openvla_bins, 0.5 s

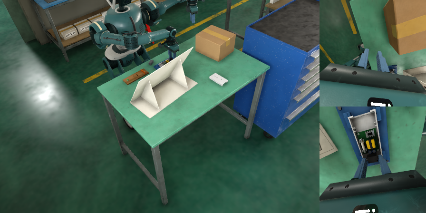R 91 -349 1859, 9 69 72, -61 -53 59, 34. L 240 -631 1900, 9 69 72, 20 69 -69, 24. Base. Camera 1943, -9 -69 -72

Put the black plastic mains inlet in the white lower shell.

128 124 123 128 128 128 79 128 128 128 128 128 128 56 128 128 128
